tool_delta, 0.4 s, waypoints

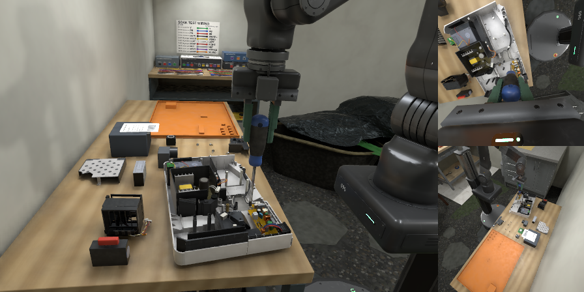R 83 182 464, 0 100 0, 100 0 -2, 32. Camera 379, 2 41 91, 100 -5 0

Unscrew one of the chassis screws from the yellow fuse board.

R499501502500500420491
